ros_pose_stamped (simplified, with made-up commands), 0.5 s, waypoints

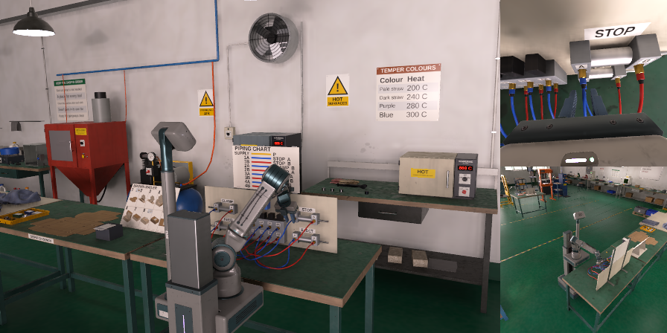R 629 -45 1001, 50 0 -87, 0 -100 0, 26. Base. Camera -1289 -938 1625, 85 50 -16, 50 -86 -3
pose: {position: {x: 0.6287, y: -0.0455, z: 1.0008}, orientation: {x: 0.966, y: 0.003, z: 0.259, w: 0.001}}
gripper: {position: 0.0264}
base: {forward: 0.0000, left: 0.0000, turn_left: 0.000}

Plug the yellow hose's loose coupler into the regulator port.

pose: {position: {x: 0.5771, y: -0.0127, z: 1.0868}, orientation: {x: 0.966, y: 0.040, z: 0.256, w: -0.010}}
base: {forward: -0.0001, left: 0.0000, turn_left: 0.000}
